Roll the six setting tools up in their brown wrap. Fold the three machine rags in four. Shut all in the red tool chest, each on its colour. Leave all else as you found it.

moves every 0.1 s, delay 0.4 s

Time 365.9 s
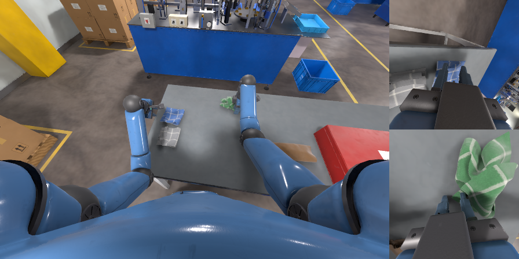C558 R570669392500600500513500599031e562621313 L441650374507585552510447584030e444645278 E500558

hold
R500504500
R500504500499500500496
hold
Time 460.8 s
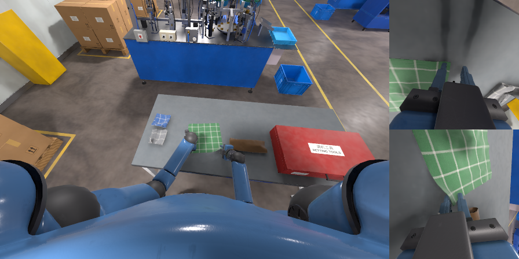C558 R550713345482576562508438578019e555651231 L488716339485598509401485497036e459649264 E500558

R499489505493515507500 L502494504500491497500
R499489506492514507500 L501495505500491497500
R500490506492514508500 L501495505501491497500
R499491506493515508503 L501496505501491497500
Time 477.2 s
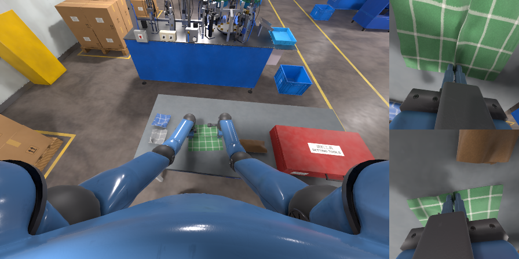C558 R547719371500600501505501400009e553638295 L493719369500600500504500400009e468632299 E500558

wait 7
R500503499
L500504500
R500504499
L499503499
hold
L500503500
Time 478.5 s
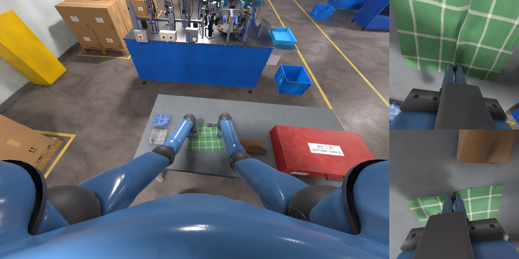C558 R547719371500600501505501400009e553638294 L493719369500600500504500400009e468632299 E500558

hold
hold
hold
L500504500
hold
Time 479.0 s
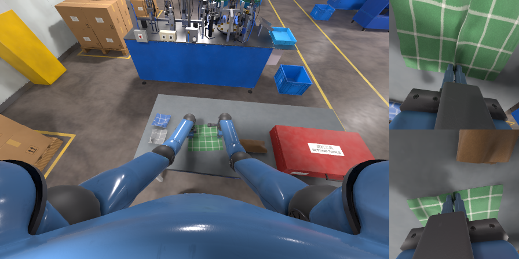C558 R547719371500600501505501400009e553638295 L493719369500600500504500400009e468632299 E500558

L500503500
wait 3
R500503499
R500503499499500500497 L500503500500500500497
R500504499
hold
L500503500500500500506
R500504499500500500504
hold
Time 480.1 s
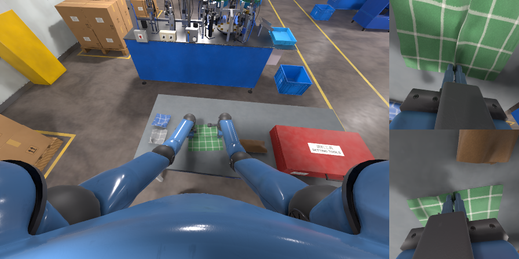C558 R547719371500600500505500400009e553638295 L493719369499600500504500400009e468632299 E500558

R500504498499500501497 L500503500499500500497
R500504498499500501497
hold
L499503499
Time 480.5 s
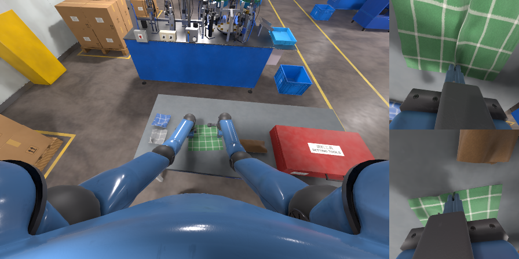C558 R547719371500600500505500400004e553638295 L493719369499600500504500400005e468632299 E500558

hold
hold
L500504499500500500500
hold
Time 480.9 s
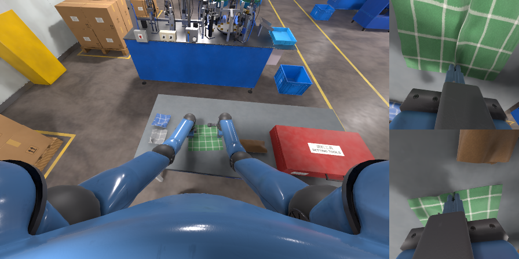C558 R547719371500600500505500400003e553638295 L493719369499600500504500400002e468631299 E500558

hold
L499503499
hold
hold
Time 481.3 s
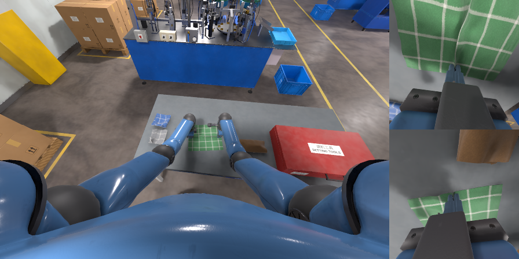C558 R547719371500600500505500400003e553638295 L493719369499600500504500400002e468632299 E500558

R500498499501501500500 L500497499501500500500
R500491499502501500500 L500490499502500500500
R500483500503500500500 L500483499503500500500
R500479499504500500500 L500479498504500500500
R499477498505500500500 L499477498505500500500
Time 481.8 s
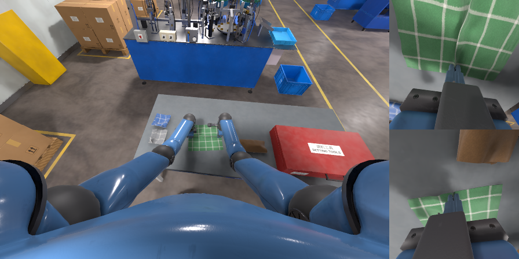C558 R547719371499600500505500400003e553638295 L493719369500600500504500400002e468632299 E500558

R499478498505500500500 L499477498505500500500
R500479499504500500500 L499477498504500500500
R500478500505500500500 L499476499505500500500
R500475500505500500500 L500474501506500500500
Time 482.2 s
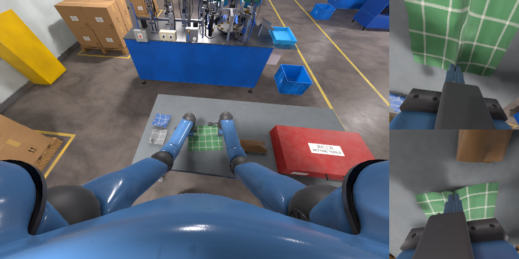C558 R547713370499600505504505400003e553641289 L493713368500600505504505400002e466637292 E500558

R500472501506500500500 L500473500506500501500
R500472500506500500500 L500471500506500501500
R501474499506500500500 L501473500506500500500
R500480499506500500500 L501479501506500500500
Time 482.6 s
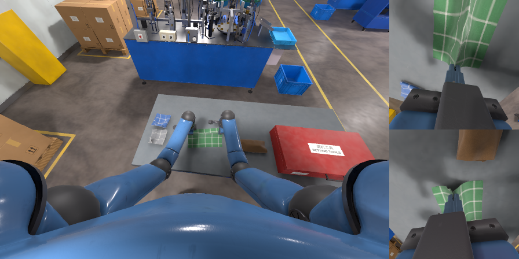C558 R547703370499599512504513401003e553644283 L493702368500599513504512401002e464641285 E500558

R500487499506500500500 L501488499506500500500
R500497496507500500500 L501498495507500500500
R501507491508500501500 L501507491508500500500
R501514487508500501500 L500514486508500500500
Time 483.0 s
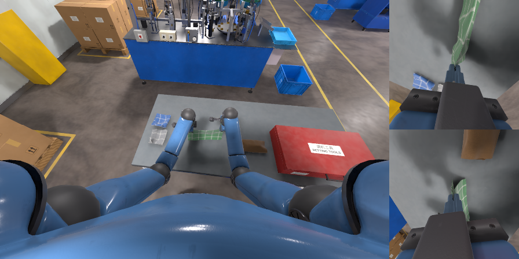C558 R547690370499598522504522402003e554646279 L493689368499598522504522403002e463643281 E500558

R501517483508500500500 L500517483508500500500
R500517482508500500500 L500517483508500500500
R500515483508500500500 L499517485508500501500
R500514485508500500500 L500516485508500500500
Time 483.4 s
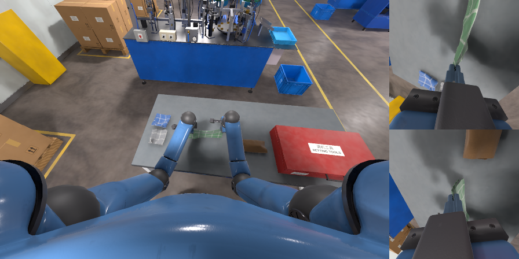C558 R547689368498595532504532405003e554648271 L493688365499595532504532405002e462646274 E500558

R500514486508500500500 L500515484507500500500
R500514485508500500500 L501514484507500500500
R500514485508500501500 L501513485508500500500
R501514485508500501500 L501514485508500500500
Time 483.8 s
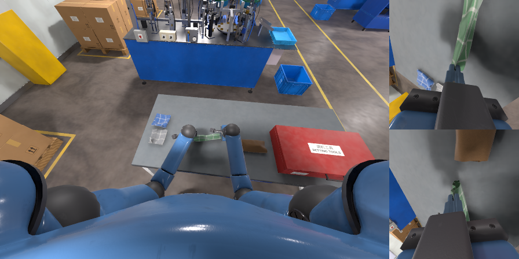C558 R548696361498590543504543410003e555651257 L493695359498590543504543410002e457650263 E500558

R501514484508501500500 L501514485508500500500
R500514484508501500500 L500515484508500500500
R500514485508500500500 L500515484508500500500
R501514485508499500500 L499514484508500500500
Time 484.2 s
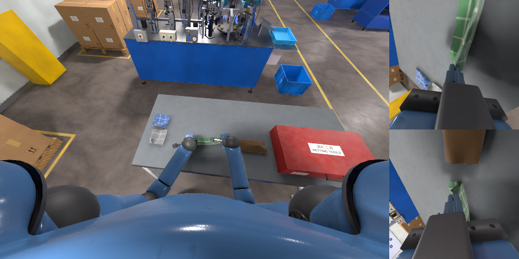C558 R548702354497585553503553415003e556652243 L494702352498585553504553415002e453652252 E500558

R501514485508500501500 L499514484508500500500
R501513486508500501500 L500513486508500500500
R500511487507500500500 L501511488507500500500
R500509489505500500500 L501508490505500500500
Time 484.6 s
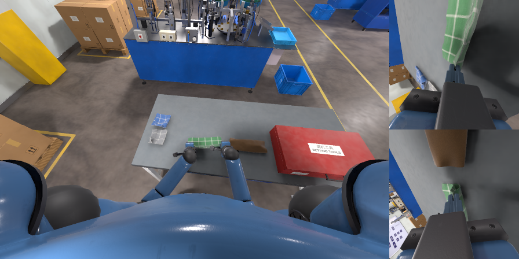C558 R548709347498578563503563422003e557651232 L494708345498578563504563422002e448652244 E500558

R500506493504500500500 L500506493504500500500
R500503497
R500501499
L501499500
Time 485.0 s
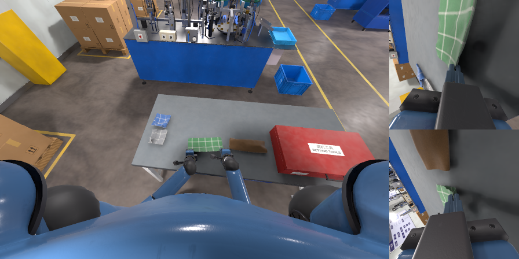C558 R548715341497570571502571430003e558649223 L494714339497570571504571430002e443652239 E500558

hold
hold
L500500500
L500500500500500500515
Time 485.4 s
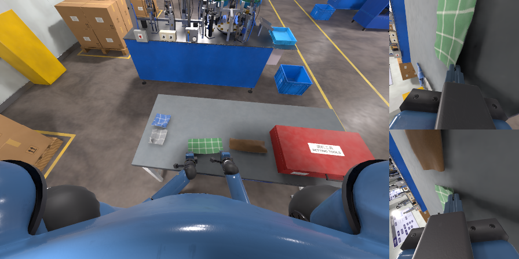C558 R548716339497567574502574433003e559649221 L494716337497567574504574433002e442652238 E500558

L500500500500500500512
hold
hold
hold
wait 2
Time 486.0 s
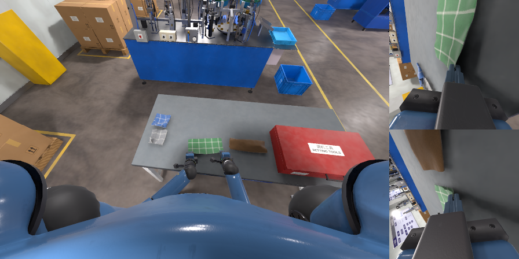C558 R548716339497567574502574433003e559649221 L494716337497568574504574433008e442652238 E500558

hold
R499496502497497498500 L499497498
R497492504494495496500 L499494495
R497489506491493494500 L499493492
R497487507489491492500 L498492491
R497487507488490492500 L498491492
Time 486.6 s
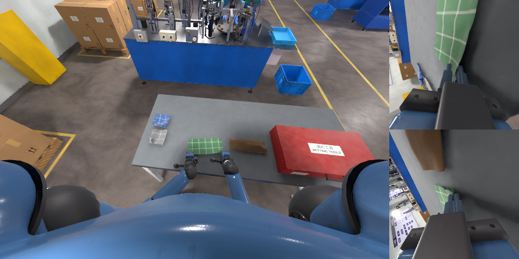C558 R548716339497567574502574433003e559649221 L494716337497567574504574433014e442652238 E500558

R496489507488489492500 L499491493
R496491506489489492500 L499492495
R495492506490489492500 L498492498499500501505
R494493506492487493500 L497492500497500501500
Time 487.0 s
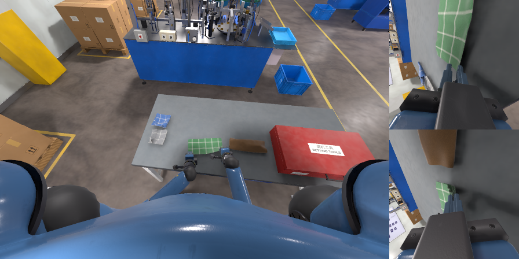C558 R547712341496577564516564425003e558650226 L493713333497567574504574433014e440651236 E500558

R494494507493485494500 L496491501496500500503
R494494507494485494500 L494492502496500500500
R494494507494485494500 L492493503497500500500
R493494508494485494500 L489492504496500500500
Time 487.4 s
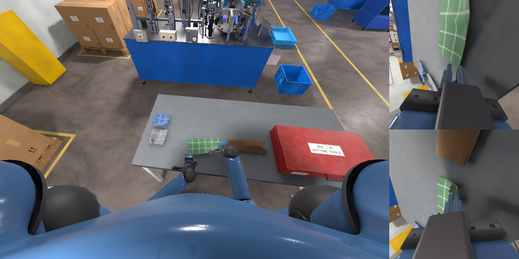C558 R545708344497587550536548420003e557652236 L493709331497568573503573432014e438651234 E500558

R493495507494485494500 L487491504496500500503
R494496506494485494500 L486492504496500500500
R493496506494485494500 L486492505496500500505
R493496506494485494500 L486492505496500500500
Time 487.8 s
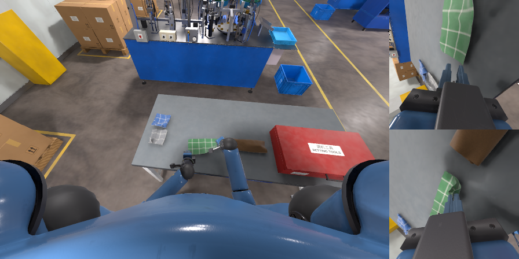C558 R543705347495591540558535427003e556652244 L490705332497572569503569428017e438651233 E500558

R493497505494485494500 L485492505496500500500
R493498504494484494500 L485492505496500500500
R493498503495484494500 L486492506496500500500
R493499502496485495500 L487492505496500500500
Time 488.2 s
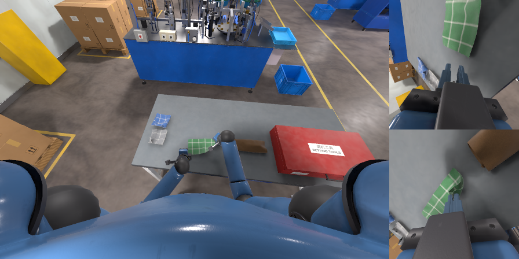C558 R540703350496595531577523440003e555652253 L484702334498577564503564424023e439651231 E500558

R492499502497484496500 L488491505496500500504
R492499502498483497500 L488491506496500500500
R492499502498483498500 L488490506496499500506
R491499503498483498500 L488490506496499500500
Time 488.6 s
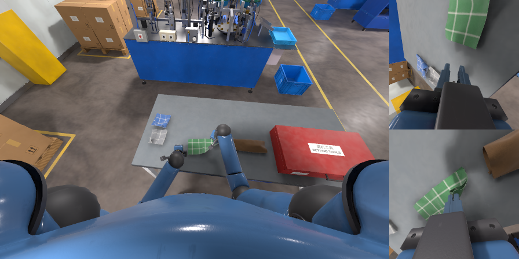C558 R537702352498598522591511459003e553651261 L478698336498581559503559420022e441651231 E500558

R491499503498483497500 L488490506495500500500
R491500502498483497500 L488490507495500500500
R490500502498483497500 L487491506496500500503
R490499501498484497500 L487492506496500501500
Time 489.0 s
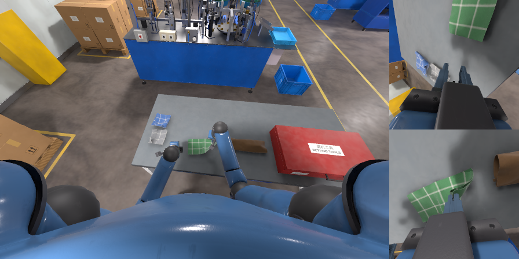C558 R533702353498598517599505484003e552650265 L472694339498584554504554416028e443651233 E500558

R491499501498483497500 L488491506496500500500
R491499501498483498500 L489492505496500500500
R491500501498483498500 L489494505495500500500
R491501501500483497500 L489494505495500500500
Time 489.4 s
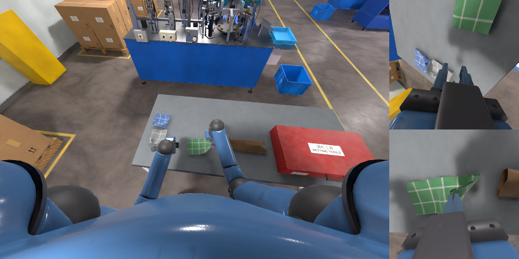C558 R529702354499599514599500510003e550649268 L467690341499588548504548412031e446652237 E500558

R490500501503484497500 L490494505496500500506
R489500499504484497500 L491494504496499500500
R488500497505484497500 L491495504496499500503
R488500496506484497500 L491495505496500500500
